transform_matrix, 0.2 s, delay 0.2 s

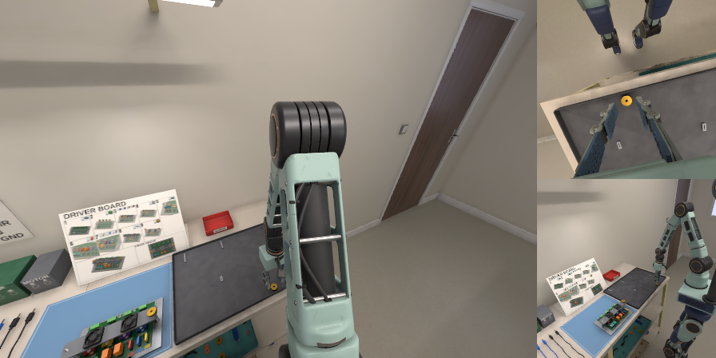R 347 -97 65, 0 0 -100, 0 100 0, 42. Base. Camera 1 96 742, 78 -38 -51, -44 -90 0
matrix: -1.000 -0.004 0.001 0.347 -0.004 1.000 0.001 -0.097 -0.001 0.001 -1.000 0.065; gripper: 0.042
base: 0.000 0.000 0.000

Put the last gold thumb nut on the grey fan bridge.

matrix: -1.000 -0.003 0.001 0.347 -0.003 1.000 0.001 -0.097 -0.001 0.001 -1.000 0.056
